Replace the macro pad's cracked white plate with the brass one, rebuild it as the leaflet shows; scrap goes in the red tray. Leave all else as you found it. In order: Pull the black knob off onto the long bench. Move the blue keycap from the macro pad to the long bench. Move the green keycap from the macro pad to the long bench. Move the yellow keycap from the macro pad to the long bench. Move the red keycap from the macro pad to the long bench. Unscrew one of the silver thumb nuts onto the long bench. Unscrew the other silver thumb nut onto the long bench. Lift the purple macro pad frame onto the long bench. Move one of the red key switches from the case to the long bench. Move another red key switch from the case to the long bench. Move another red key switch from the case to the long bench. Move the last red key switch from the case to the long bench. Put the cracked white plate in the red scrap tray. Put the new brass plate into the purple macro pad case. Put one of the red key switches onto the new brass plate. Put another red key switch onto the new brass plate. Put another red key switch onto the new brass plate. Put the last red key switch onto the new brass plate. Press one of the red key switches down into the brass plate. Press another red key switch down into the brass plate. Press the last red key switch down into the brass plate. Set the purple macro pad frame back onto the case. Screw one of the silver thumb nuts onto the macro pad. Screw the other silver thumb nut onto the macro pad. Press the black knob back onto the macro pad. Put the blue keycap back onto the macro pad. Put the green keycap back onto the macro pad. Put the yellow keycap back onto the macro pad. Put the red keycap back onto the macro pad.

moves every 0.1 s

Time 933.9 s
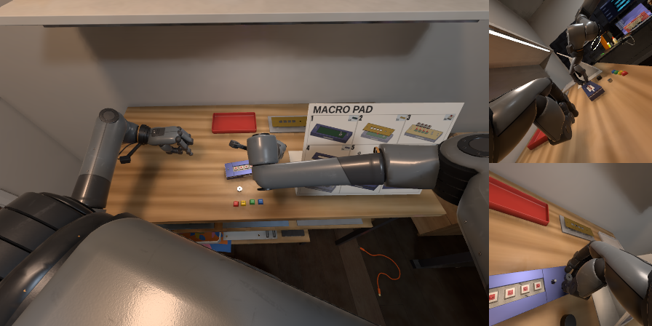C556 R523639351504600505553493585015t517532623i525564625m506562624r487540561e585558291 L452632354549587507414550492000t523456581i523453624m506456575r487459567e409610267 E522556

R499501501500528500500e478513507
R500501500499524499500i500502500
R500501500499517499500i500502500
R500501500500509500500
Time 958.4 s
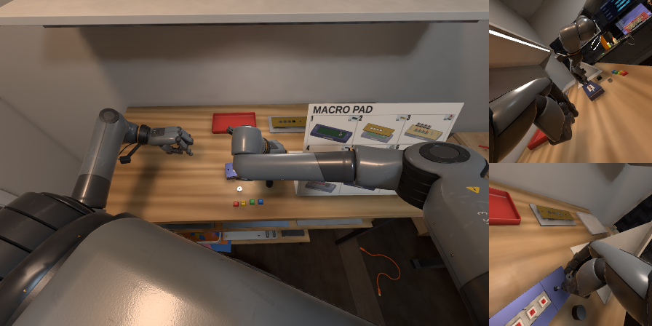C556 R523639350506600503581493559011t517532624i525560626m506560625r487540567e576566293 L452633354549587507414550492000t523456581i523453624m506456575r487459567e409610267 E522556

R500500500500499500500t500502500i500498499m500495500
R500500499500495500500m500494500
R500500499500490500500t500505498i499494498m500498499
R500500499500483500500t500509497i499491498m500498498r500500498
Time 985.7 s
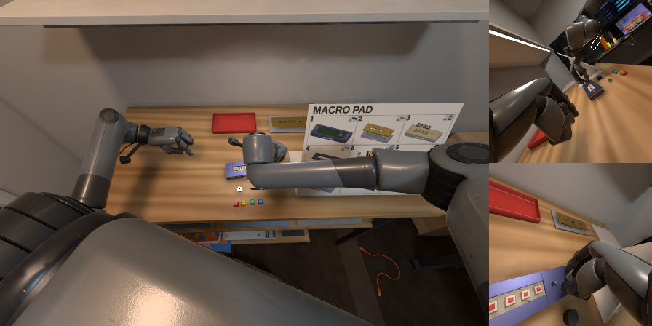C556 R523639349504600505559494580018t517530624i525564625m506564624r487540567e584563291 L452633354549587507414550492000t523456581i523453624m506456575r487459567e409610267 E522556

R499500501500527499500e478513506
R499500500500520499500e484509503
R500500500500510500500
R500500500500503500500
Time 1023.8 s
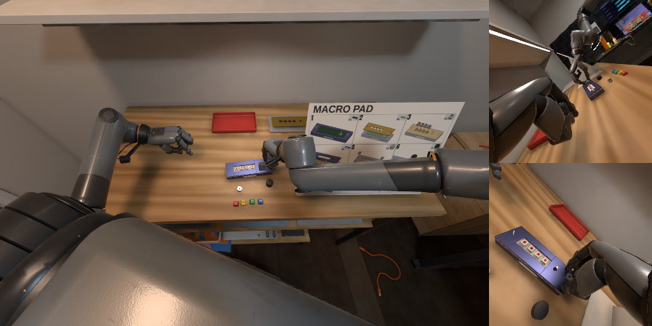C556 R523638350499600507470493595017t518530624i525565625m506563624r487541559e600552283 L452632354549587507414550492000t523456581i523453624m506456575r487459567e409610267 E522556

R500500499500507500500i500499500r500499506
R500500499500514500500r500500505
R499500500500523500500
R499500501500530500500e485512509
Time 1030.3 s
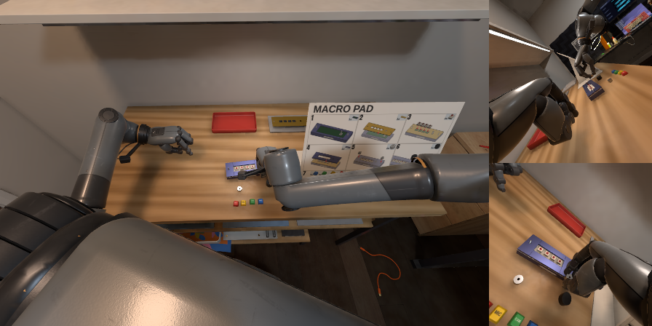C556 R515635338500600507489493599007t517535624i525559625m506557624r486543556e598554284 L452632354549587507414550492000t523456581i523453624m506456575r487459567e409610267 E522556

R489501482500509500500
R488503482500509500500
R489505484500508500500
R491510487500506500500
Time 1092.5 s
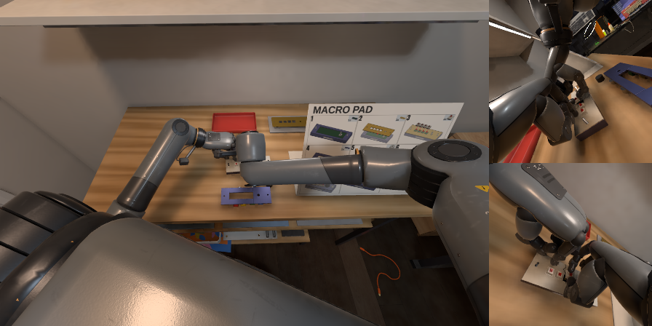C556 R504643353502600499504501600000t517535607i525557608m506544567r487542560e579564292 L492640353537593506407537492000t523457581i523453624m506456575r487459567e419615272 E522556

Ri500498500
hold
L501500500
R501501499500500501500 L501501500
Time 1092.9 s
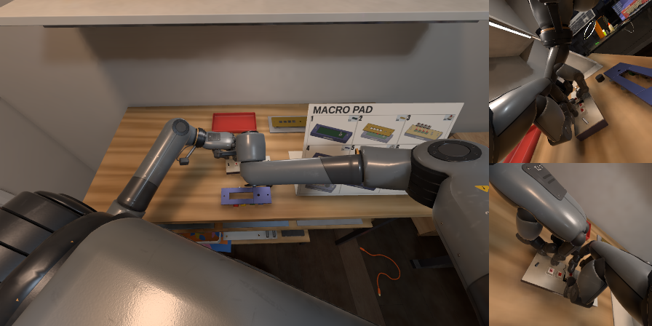C556 R504643353502600499504501600000t517535607i525557608m506544567r487542560e579564292 L492640353537593506407537492000t523457581i523453624m506456575r487459567e419615272 E522556

R501501498500501502500 L501503500
R500502498500502502500 L500503500
R499502498501501502500 L500503499
R500502498501501502500 L500504499
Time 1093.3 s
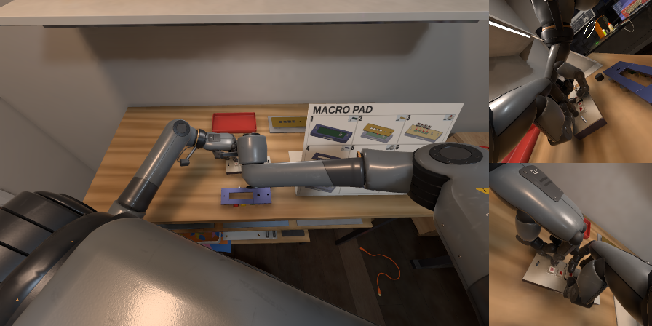C556 R504643352499600500506501600000t517535607i525557608m506544567r487542560e580565292 L492641353537593506408537492000t523457581i523453624m506456575r487459567e419615272 E522556

hold
R501501500500501501500
L500503500
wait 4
R500501500
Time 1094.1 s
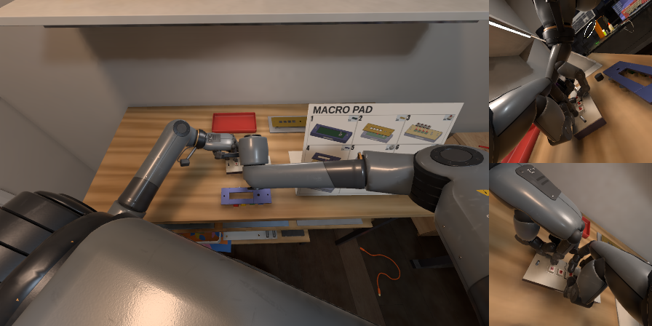C556 R504644352498600500507500600000t517535607i525557608m506544567r487542560e581565291 L492641353537593506408537492000t523457581i523453624m506456575r487459567e419615272 E522556

R500502501 Li500499500
R500503501
R500502500 Li500498501
hold
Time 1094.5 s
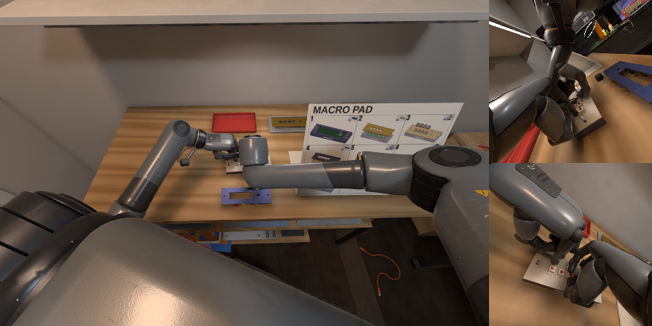C556 R504645352498600500507500600000t517535607i525556608m506544567r487542560e581566291 L492641354537593506408537492000t523457581i523453624m506456575r487459567e419615272 E522556

R500501500
hold
Li500499500
hold
hold
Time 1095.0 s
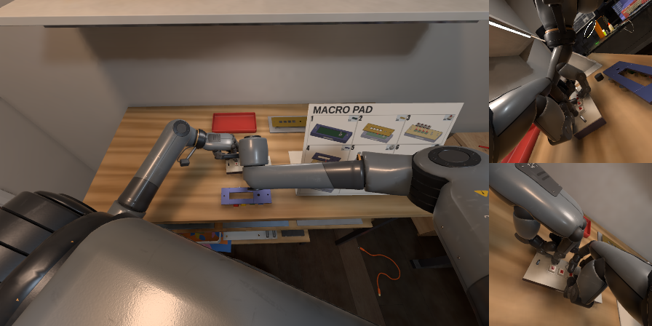C556 R504645352498600500507500600000t517535607i525556608m506544567r487542560e581566291 L492641353537593506408537492000t523457581i523453624m506456575r487459567e419615272 E522556

hold
Rt502506498i500495498 Li500498501
R500501500
Rt501502499i500499499
Rt500499499i500501500 Li500499500
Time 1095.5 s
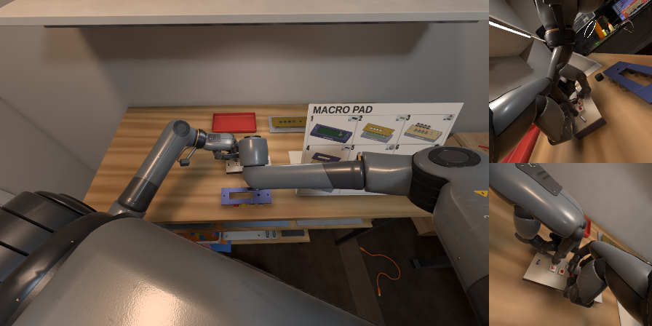C556 R504645352498600500507500600000t517535608i525556608m506544567r487542560e581566291 L492641354537593506408537492000t523456581i524452624m506456575r487459567e419615272 E522556

Rt500498499i500502500
Rt500497500i500503501
Rt500497500i500504500 Li500498500
Rt500494500i501507500m500500501r500500501
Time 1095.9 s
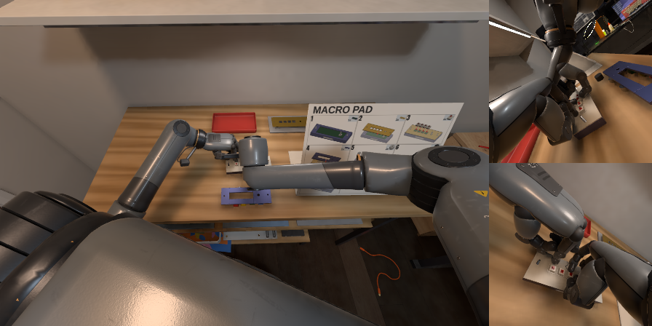C556 R504645352498600500507500600001t517533607i525558608m506544567r487542560e581566291 L492641353537593506408537492000t523457581i523453624m506456575r487459567e419615272 E522556

Rt500493501i501510501m500500504r500499504
R500500501t500495500i501511501m500500506r500499505
Ri501510502r500499505 Li500497501
Rt500499500i500504501m500500504
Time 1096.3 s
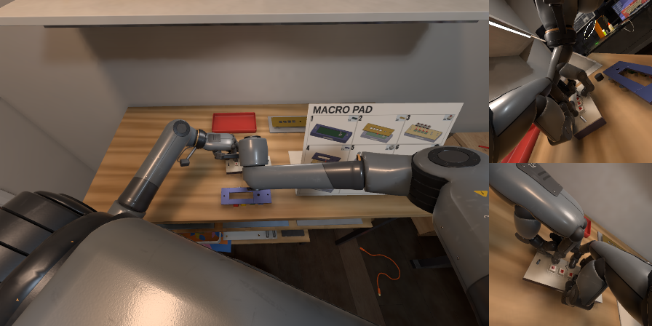C556 R504645352498600500507500600013t517527607i526569609m506544573r487541565e580566291 L492641354537593506408537492000t523457581i523453624m506456575r487459567e419615272 E522556

Ri500499500
Ri500498500r500500501 Li500498500
Ri500498500
Ri500498500
Rt501501500i500498500 Li500497500
R501499501 L501503500
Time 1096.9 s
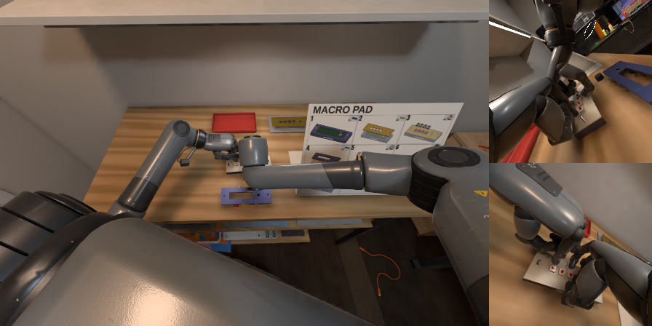C556 R504645352498600500507500600013t517526608i526567609m506544575r487540566e580566291 L492641353537593506408537492000t523457581i524453624m506456575r487459567e419615272 E522556

R502498501t501505499i500496499m500500498r500500498 Li500496501
R505498502502499499500t501508497i500493497m500500497r500500497 L501504500
R508499502503498499500t500508497i499493497
R509500502503497498500t499497501i500501501m500500502r500500502
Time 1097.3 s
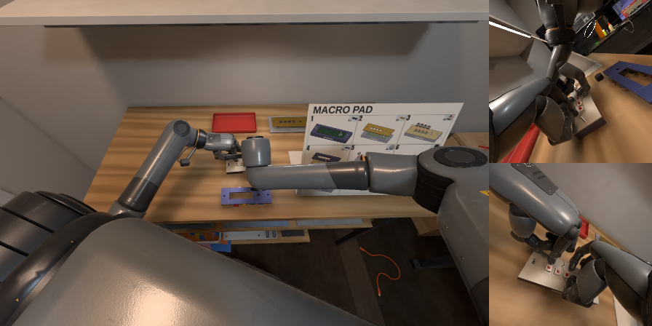C556 R507644353499600503505497600002t518533605i525560606m506544572r487540564e582566291 L492642354537593506408537492000t523457581i524452624m506456575r487459567e420615272 E522556

R508501502503497498500t499495502 L501505500i500495501
R506501501503498499500
R505502501502498499500i500502501 L501505500
R504503501 Li500494501
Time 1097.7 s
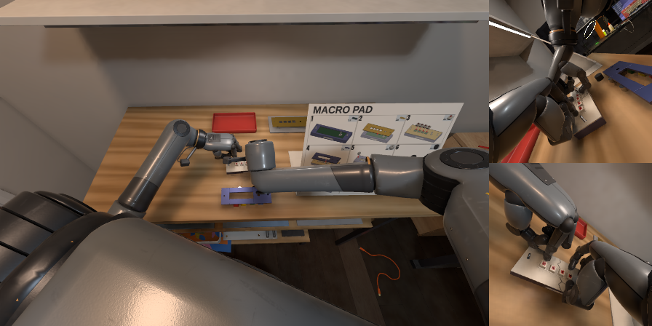C556 R509644353501600506501494600010t517528607i526564609m506544575r487540567e584565290 L492642354537593506408537492000t523457581i524452624m506456575r487459567e420615272 E522556

R503503501
L501505500
hold
Li501494501
Li501493501
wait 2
Rt500505500i499495500
Li501493502
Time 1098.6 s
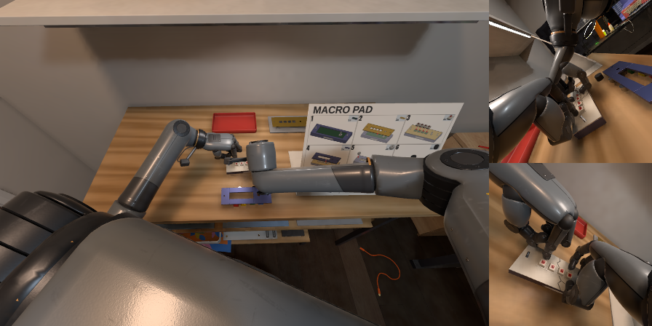C556 R510645353501600506501494600009t517528607i526564609m506544575r487540567e585566290 L492642354537593506408537492000t523456581i524452624m506456575r487459567e420615272 E522556

hold
Ri499495500
Ri499495500
Rt500496500i499495500
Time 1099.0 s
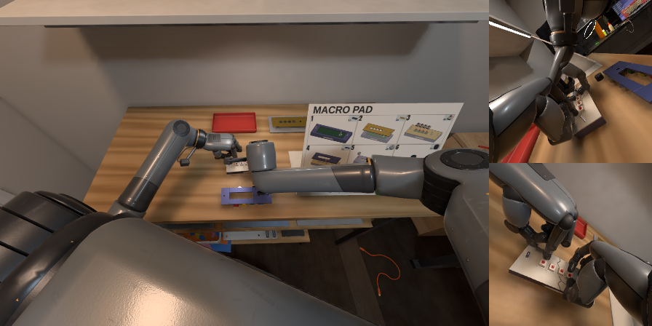C556 R510645353501600506501494600002t517532608i525559609m506544575r487540567e585566290 L492642354537593506408537492000t523456581i524451624m506456575r487459567e420615272 E522556

Rt501500499i500498498
Rt501504498i500495497m500500497r500500498
R501502499t501509496i499492494r500500497
Rt501509497m500500497
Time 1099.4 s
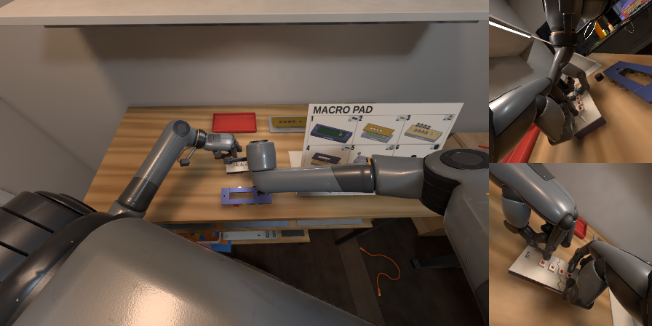C556 R510645354501600506501494600003t518532607i525558609m506544573r487541566e585566290 L492642354537593506408537492000t523456581i524451624m506456575r487459567e420615272 E522556

R501502500t501510496i499489494m500500497r500500497
R501503500m500500497r500500497
Rm500500497
Rm500500497r500500497
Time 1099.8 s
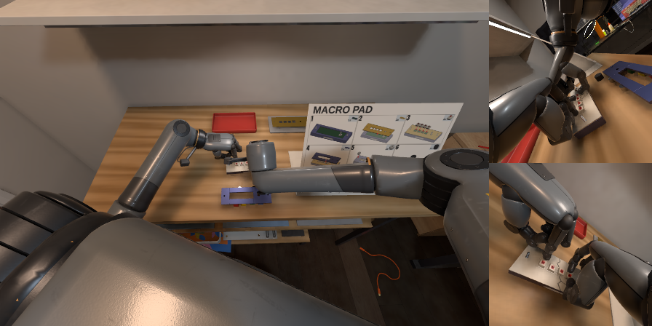C556 R510645354501600506501494600002t517532607i525558609m506544569r487541561e585566290 L492642354537593506408537492000t523456581i524451624m506456575r487459567e420615272 E522556

Rm500500497
R501502500
Rm500500497r500501497
hold
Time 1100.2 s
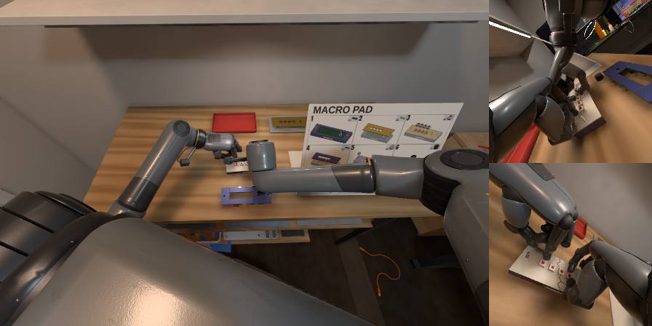C556 R510645354501600506501494600002t517532607i525558609m506544566r487541559e585566290 L492642354537593506408537492000t523456581i524451624m506456575r487459567e420615272 E522556

R501503500 Li501494501
Rm500501498r500501499
hold
R501502500
hold
hold
R501503500
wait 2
R501502500 Li501493501
R501501500
R501500500
R502499500 L501505500
hold
R502498500
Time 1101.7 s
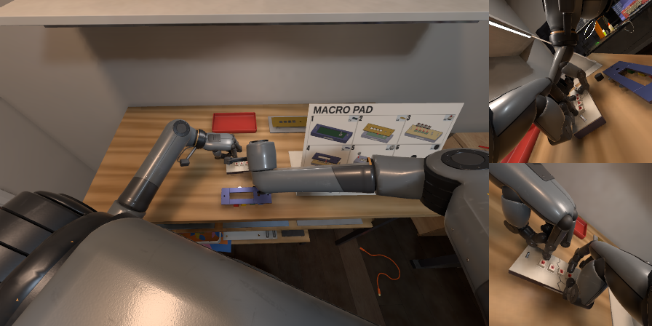C556 R510645353501600506501494600003t517532607i525558610m506545563r486542557e585566290 L492642354537593506408538492000t523456581i524451624m506456575r487459567e420615272 E522556

hold
R501498501t501509496i499489494
hold
Rt502509496
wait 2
Rt501505498i500495497
Rt500500499i500501500
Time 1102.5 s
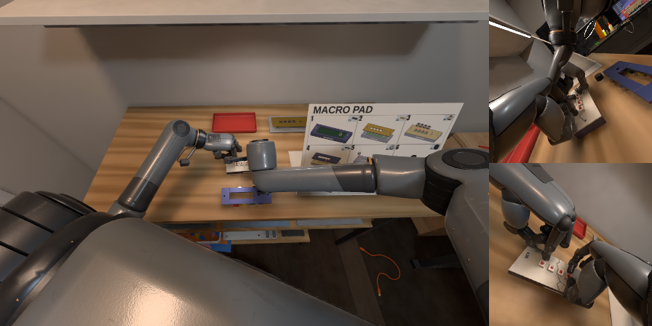C556 R510644353501600506501494600000t517534608i525556610m506545563r486542557e585565290 L492642354537593506408538492000t523456581i524451625m506456575r487459567e420615272 E522556

Rt500499500
Rt500498500i500502500
Rt500496500i501504500m500500501r500500501
Rt500495500i501507499m500499505r500499505
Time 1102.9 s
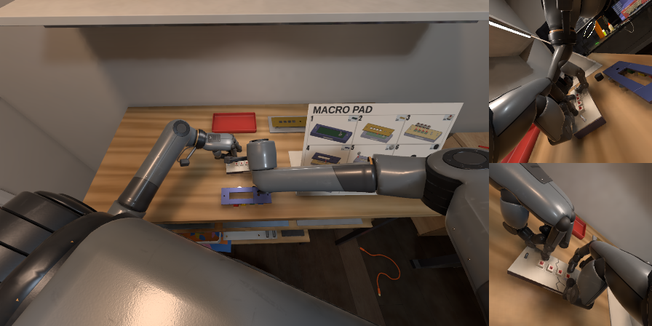C556 R510644354501600506501494600004t517531607i525559610m506545564r487542557e585565290 L492642354537593506408537492000t523456581i524451624m506456575r487459567e420615272 E522556

Rt500498500m500500506
Ri500503500m500500506r500499505
Rm500500506r500499505
R500503501m500500505r500499505
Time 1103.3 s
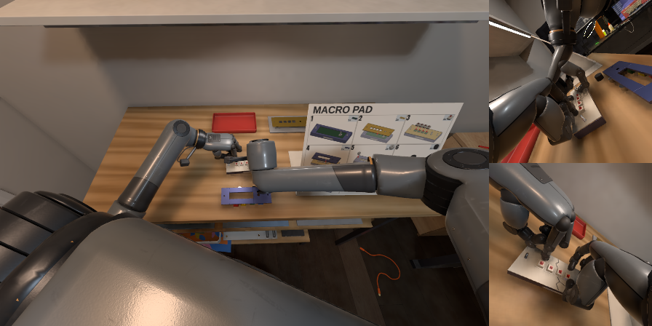C556 R510644354501600506501494600007t517530607i525563609m506544572r487541564e585565290 L492642354537593506408537492000t523456581i524451624m506456575r487459567e420615272 E522556

R500504501m500499504
hold
R500502500
R500502500
R501502500
hold
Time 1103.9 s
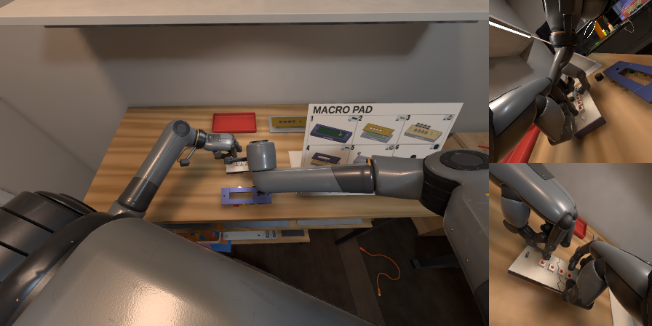C556 R510645354501600506501494600007t517530607i525563609m506543574r487540567e585566290 L492642354537593506408537492000t523456581i524451624m506456575r487459567e420615272 E522556

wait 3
R500503501
hold
R501502500i500501500
hold
hold
Rt500502501i500498501
Rt500504501i500496501
hold
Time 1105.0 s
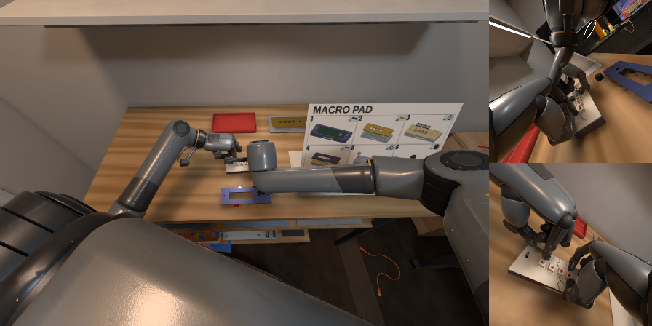C556 R510645354501600506501494600004t517532608i525561609m506543574r487540567e585566290 L492642354537593506408537492000t523456581i524451624m506456575r487459567e420615272 E522556

Rt500499500i500495500
Ri499495500
Ri500495500
Rt500500499i500499500
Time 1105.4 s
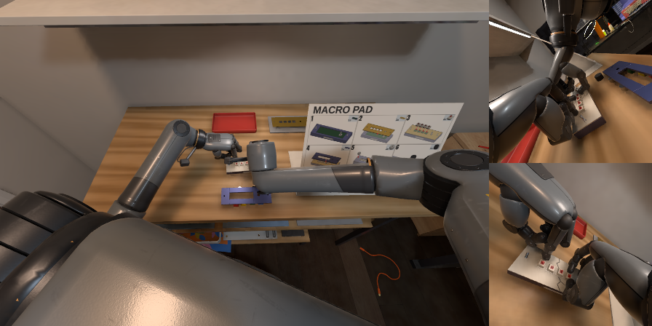C556 R510645354501600506501493600003t517530607i525557609m506543574r487540567e585566290 L492642354537593506408538492000t523456581i524451624m506456575r487459567e420615272 E522556

Rt500503499i500498498m500500499r500500499
Rt501505498i500497497m500500497r500500497
hold
Ri500495498m500500497r500500497
Rm500500497r500500497
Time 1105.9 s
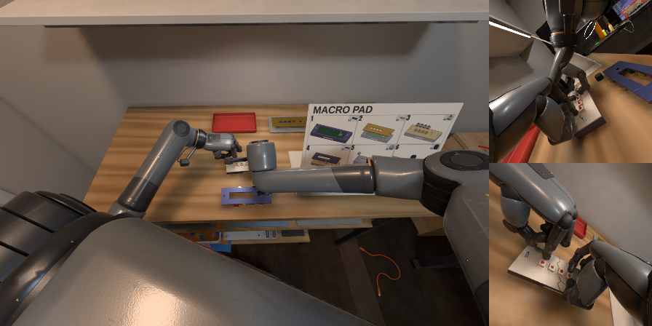C556 R510645354501600506501494600003t517531607i525557609m506543571r487540564e585566290 L492642354537593506408538492000t523456581i524451624m506456575r487459567e420615272 E522556

Rm500500497r500500497
Rt501506498i500494497m500500497r500500497 Li501494501
Rt501509497i499491496m500500497r500500497
Rt501510496i499490495m500500497
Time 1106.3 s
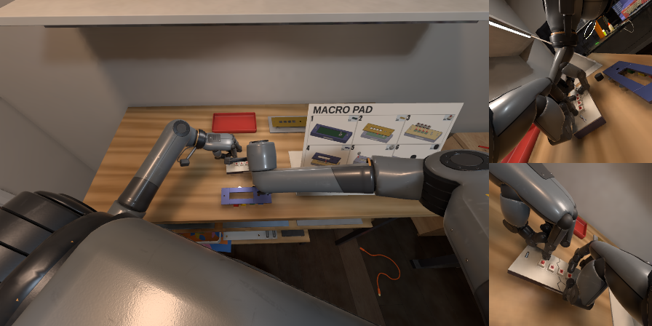C556 R510645354501600506501494600003t517531607i525557609m506544567r487540559e585566290 L492642354537593506408537492000t523456581i524451624m506456575r487459567e420615272 E522556

Rt501511496m500500497r500501498
Rr500501498
R500501500m500501498
R500500500r500501499
R501499501
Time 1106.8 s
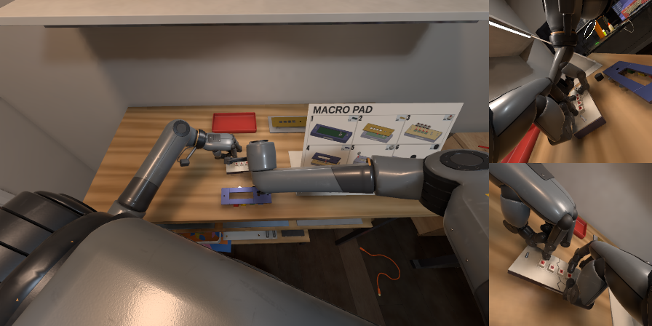C556 R510645354501600506501494600003t517532608i525557609m506544564r487542557e585566290 L492642354537593506408538492000t523456581i524451624m506456575r487459567e420615272 E522556

R501498501
R501497501
hold
R500497501
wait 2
R500496501t502512494i499488492r500501499
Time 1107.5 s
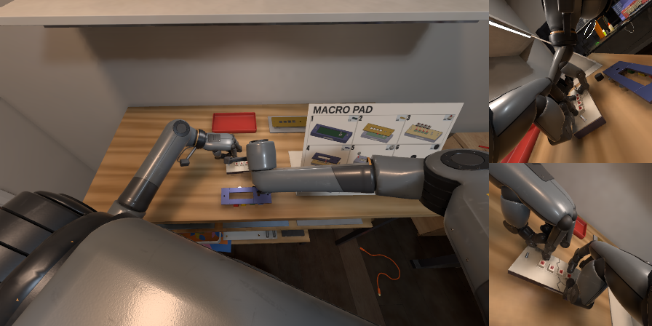C556 R510645353501600506501494600002t517532608i525557610m506545564r487542557e585566290 L492642354537593506408538492000t523456581i524451624m506456575r487459567e420615272 E522556

Rt502513494i499487492
R501497500i499489494
hold
Rt502509496
Rt502510496 Li500495501
Rt501509496
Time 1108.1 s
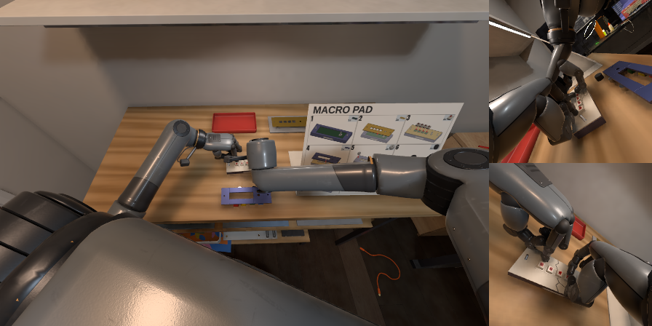C556 R510643354501600506501494600000t517537607i524552608m506545564r486543556e585565290 L492642354537593506408538492000t523456581i524450625m506456575r487459567e420615272 E522556

Rt501506497i499494497
Rt501505498i500495498
R501502500t501504498i500496498
Rt501503498i500497498
R501503500t501502499r500500501
R501504500i500498499m500500501
Rr500499502
Rm500500502r500499502
Rt500501500m500500502r500499502 Li500496501
Rm500500502r500499502
Ri500499500
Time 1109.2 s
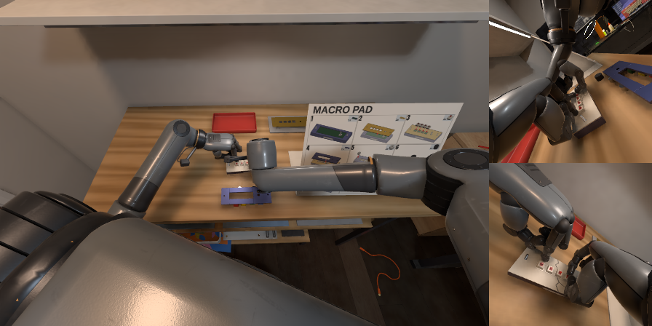C556 R510643354501600506501494600000t517537607i524552608m506545567r487541559e585565290 L492642354537593506408538492000t523456581i524451625m506456575r487459567e420615272 E522556

Rm500500499r500500499
R501502500t500499500i500501500 L500505500
Rt500498500i500502500
Rt500499500i500501500 L500506500
R500503501t500499500
R500504501t500496500i500503500
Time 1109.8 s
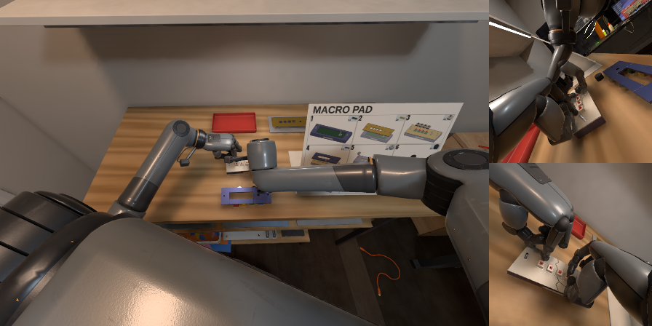C556 R510644354501600506501494600000t517536606i524553608m506545565r487542558e585566290 L492642354537593506408538492000t523456581i524450625m506456575r487459567e419615272 E522556

R500505501t500491501i501510500m500499504r500499504 L500506500
R500506501t500489502i501512501m500500506r500499505
Rt500489503i501512502m500499507r500499506
R499505499500500500500t499490504i500503501m500500505r500500505 Li500497500
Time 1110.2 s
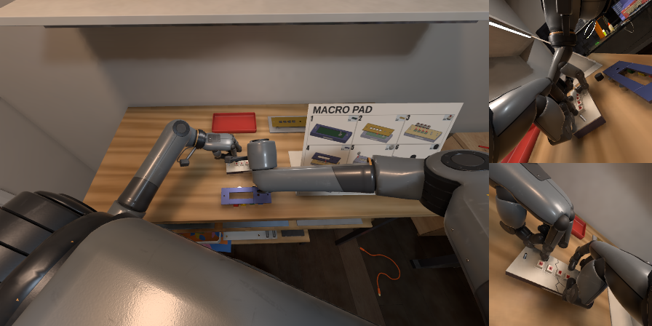C556 R510644354501600506502494600007t518530605i526564609m506544571r487541563e585566290 L492642354537593506408538492000t523456581i524450625m506456575r487459567e419615272 E522556

Rt500491503m500500504
Rt500501501i500498501r500500502
Rt500503500
Ri500499500
